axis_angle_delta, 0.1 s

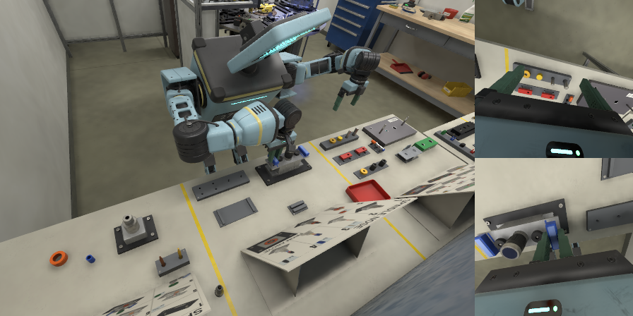R 408 -10 106, 0 0 -100, -1 -100 0, 17. L 300 454 161, 0 -1 -100, -1 100 -1, 110. Base. Camera 844 -456 734, -57 37 -73, 46 88 8

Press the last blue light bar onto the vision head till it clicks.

right position: 0.0 -0.1 -0.1; rotation: 0.19 0.98 0.04 0.3; gripper: 0.0
left position: 0.0 0.0 0.0
base: 0.0 0.0 0.0
